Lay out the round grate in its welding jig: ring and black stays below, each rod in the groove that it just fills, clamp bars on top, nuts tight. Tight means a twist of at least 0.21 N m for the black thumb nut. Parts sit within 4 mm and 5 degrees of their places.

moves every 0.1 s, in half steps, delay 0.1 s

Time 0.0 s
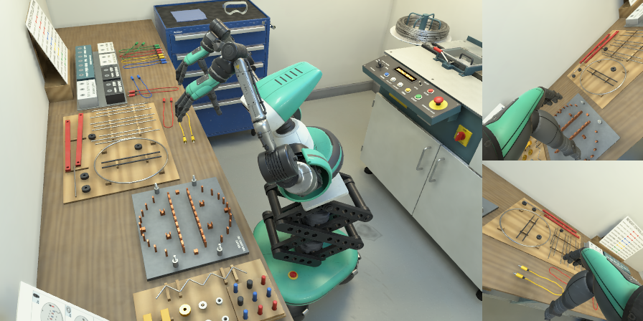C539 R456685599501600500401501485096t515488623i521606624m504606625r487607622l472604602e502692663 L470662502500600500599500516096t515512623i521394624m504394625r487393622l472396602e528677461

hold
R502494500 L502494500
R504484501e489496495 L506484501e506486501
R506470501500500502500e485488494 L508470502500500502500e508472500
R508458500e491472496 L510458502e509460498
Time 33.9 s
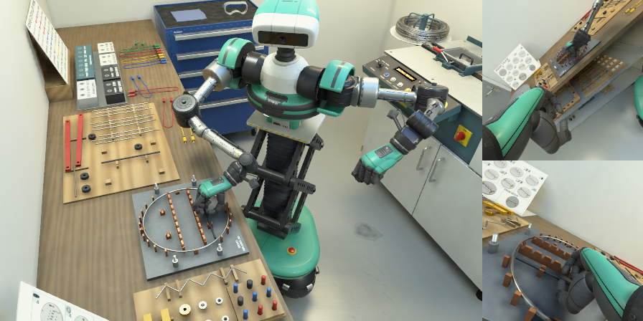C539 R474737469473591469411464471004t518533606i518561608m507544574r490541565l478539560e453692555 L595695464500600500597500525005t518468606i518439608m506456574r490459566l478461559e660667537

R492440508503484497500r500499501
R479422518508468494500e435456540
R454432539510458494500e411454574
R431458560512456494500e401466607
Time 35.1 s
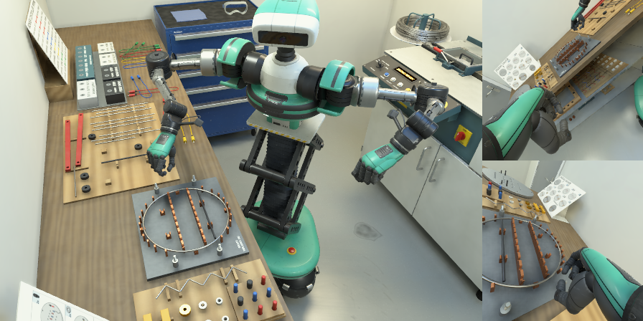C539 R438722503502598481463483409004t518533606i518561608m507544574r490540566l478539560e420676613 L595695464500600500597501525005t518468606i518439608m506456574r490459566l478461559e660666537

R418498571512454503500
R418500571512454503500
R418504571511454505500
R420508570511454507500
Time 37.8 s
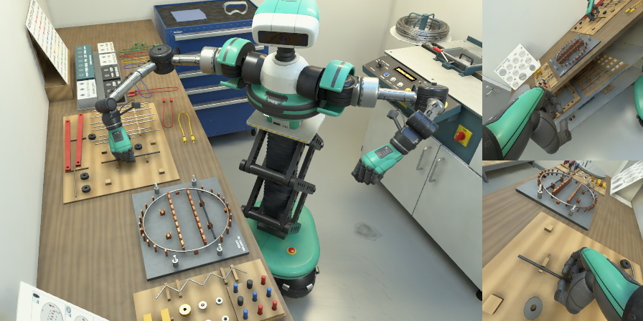C539 R400740546514595526533521408004t518533606i518561608m507544574r490540566l478539560e421676626 L595695464500600500597500525005t518468606i518439608m506456574r490459566l478461559e660666537

hold
hold
Rt500502500i500497500
Rt500505500i501494500
Rt500504500
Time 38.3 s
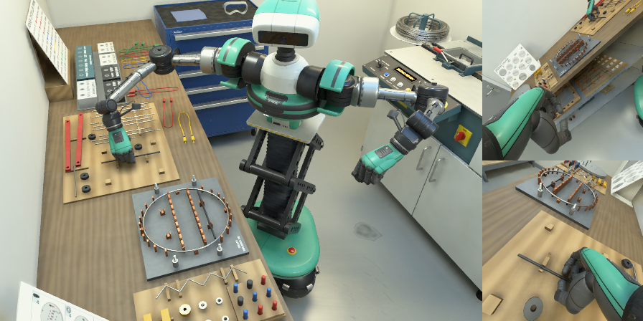C539 R400741545514595526533521408002t518534606i518559608m507544574r490540566l478539560e421676626 L595695464500600500597500525005t518468606i518439608m506456574r490459566l478461559e660666537

Rt500503500i501494499
Ri501495499
Rt500499500i500499500
Rt500499499i500498499r500500499l501500499
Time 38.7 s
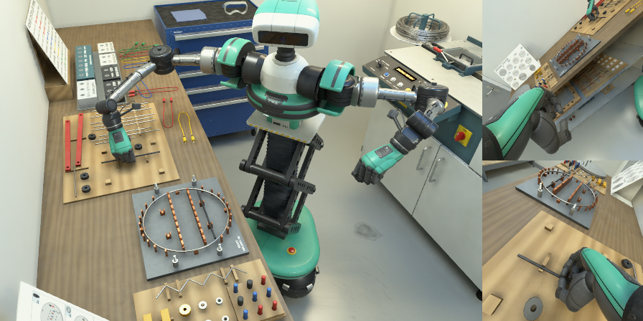C539 R400741545514595526533521408000t518537607i519554608m507544574r490540566l478539560e421676626 L595695464500600500597500525005t518468606i518439608m506456574r490459566l478461559e660666537

Rt500502498i500497498m500500497r500500497l501500497
Rt500502498
Rt501503499i501495498m500500497r500500497
Rm500500497r500500497l500500497
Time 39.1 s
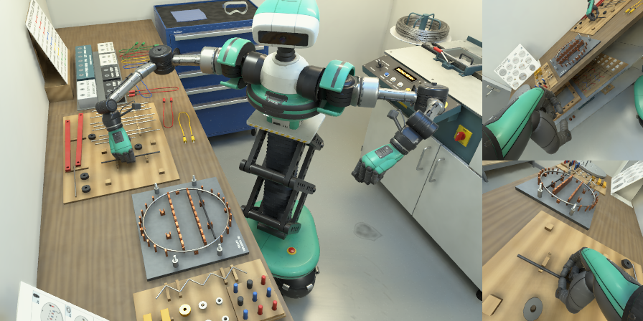C539 R400741545514595526533521408000t518537606i519553608m507544571r490540563l479539557e421676626 L595695464500600500597500525005t518468606i518439608m506456574r490459566l478461559e660666537

Rm500500497
Rt500503498m500500497r500500497
R501498502m500500497r500500497l501501498
R501484502m500500497l501501498
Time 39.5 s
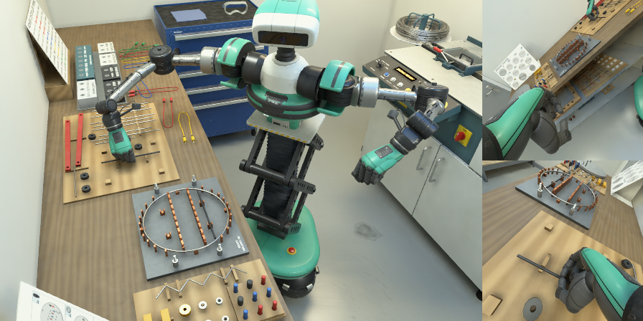C539 R400741545514595526533521408000t518537606i519553608m507544568r490540560l479539555e421676626 L595695464500600500597500525005t518468606i518439608m506456574r490459566l478461559e660666537

R500466502500502500500i501495497m500500497r500501498
R500442498502514500500m500500497l500501498
R504426493502526500500
R514428475502532500500m500501499r499501499
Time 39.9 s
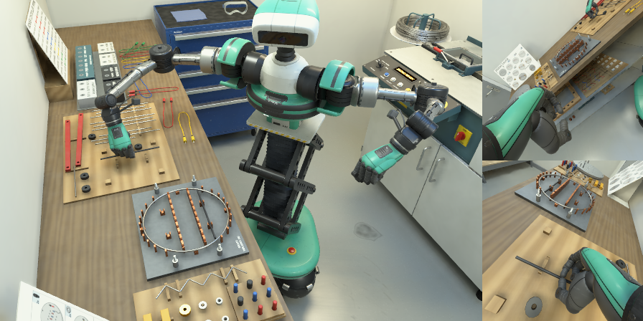C539 R400732545515595526526522406000t518537606i519552608m507544564r491541558l479541552e422674629 L595695464500600500597500525005t518468606i518439608m506456574r490459566l478461559e660666537

R524442456504536501500
R533466438504536499500
R537486429504536499500r500502499l500501500
R540496425504536499500
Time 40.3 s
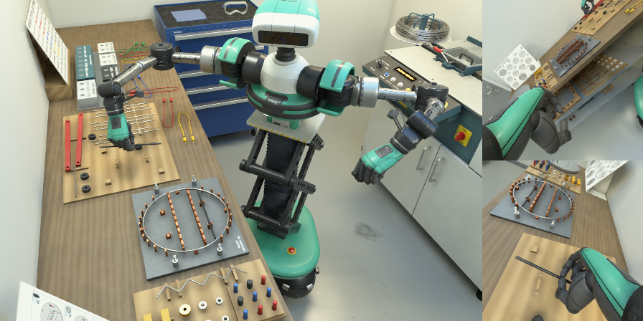C539 R406722535522595524501524403000t518537606i519552608m507545564r490541557l479541552e421673624 L596695464500600499597500525005t518468606i518439608m506456574r490459566l478461559e660666537

R539498427502538500500e494494455
R541498427502538500500e496492456
R539498427502538499500e498494448
R539500427502536499500
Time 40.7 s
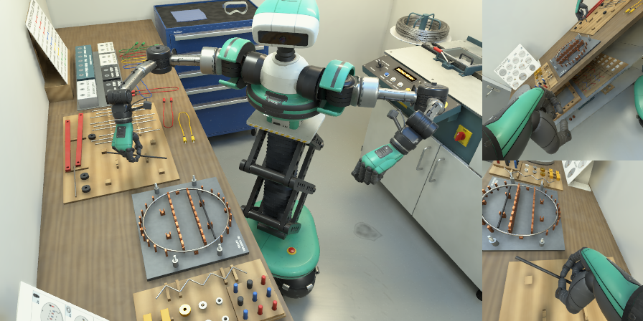C539 R414721519528594520475527407000t518537606i519552608m507545564r490543556l478542552e420672614 L595695464500600499597500525005t518468606i518439608m506456574r490459566l478461559e660666537

R539500427502536499500
R539500427502538499500
R539498427502538499500
R541498427502536499500
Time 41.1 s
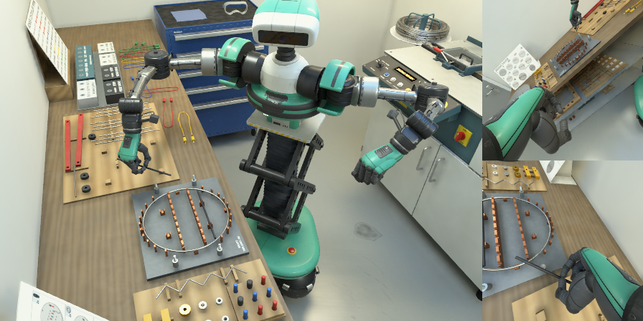C539 R422722505533593514454529416000t518537606i519552608m507545564r490543556l478542552e421671604 L595695464500600500597500525005t518468606i518439608m506456574r490459566l478461559e660666537

R541498427502536499500e517488428
R541498427502538499500
R539500427502538499500
R539504427500536498500
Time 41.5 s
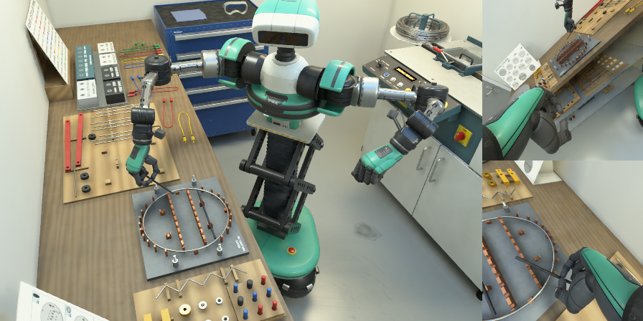C539 R432722487538592506431532435000t518537606i519552608m507545564r490543556l478542552e426669584 L595695464500600499597500525005t518468606i518439608m506456574r490459566l478461559e660667537

R539510429501536496500
R538522433501536496500
R537530439500536498500
R527530453500528498500
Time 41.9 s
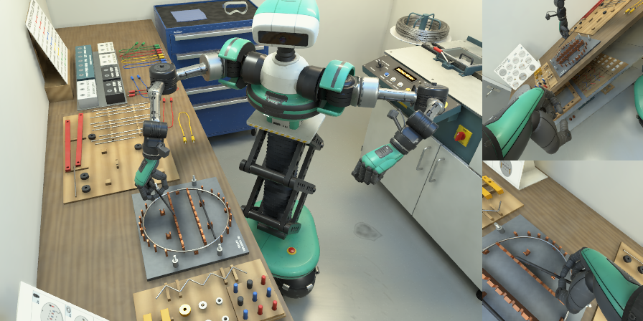C539 R440725471540591497417535456000t518537606i519552608m507545564r490543556l478542552e435671568 L595695464500600499597500525005t518468606i518439608m506456574r490459566l478461559e660667537

R518526467500520498500
R511518480500514500500e522500476
R507512489500508500500
R504504493
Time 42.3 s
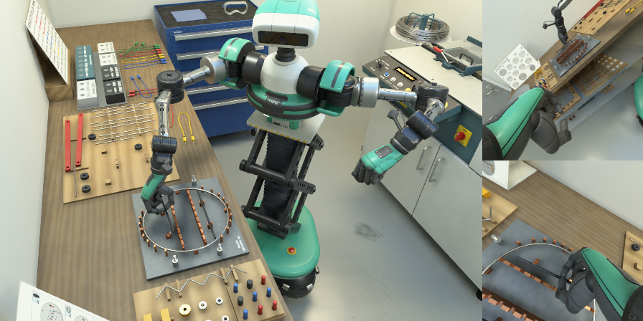C539 R444730465541591492412536468000t518537606i519552608m507545564r490543556l478542552e440672563 L595695464500600500597500525005t518468606i518439608m506456574r490459566l478461559e660666537

R503504497
hold
R500500500
hold
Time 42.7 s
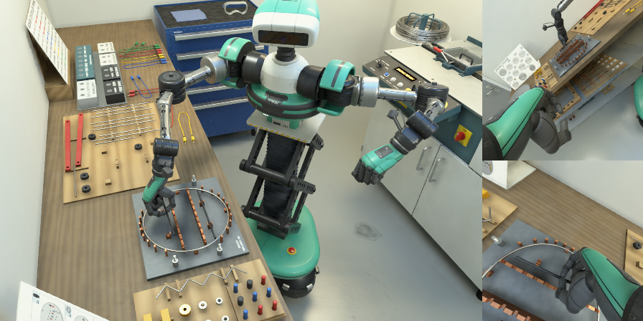C539 R445731464541591491412536469000t518537606i519552608m507545564r490543556l478542552e441672562 L595695464500600500597500525005t518468606i518439608m506456574r490459566l478461559e660666537

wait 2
R499508487500504500500
R497516477500506500500
R497524477500506500500
R496530483500506502500
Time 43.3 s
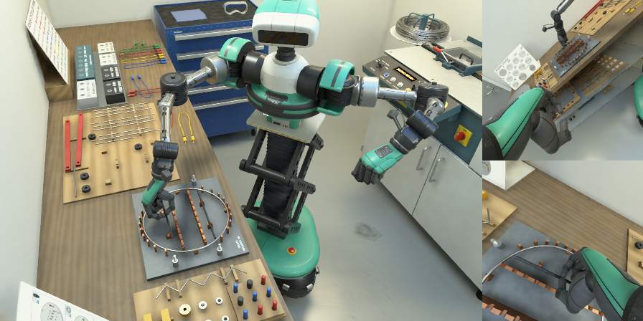C539 R444733461540591490411536471000t518537606i519552608m507545564r490543556l478542552e443673559 L595695464500600499597500525005t518468606i518439608m506456574r490459566l478461559e660666537

R498526491
R500518498
R500510502
R500506500t501503499i500497498
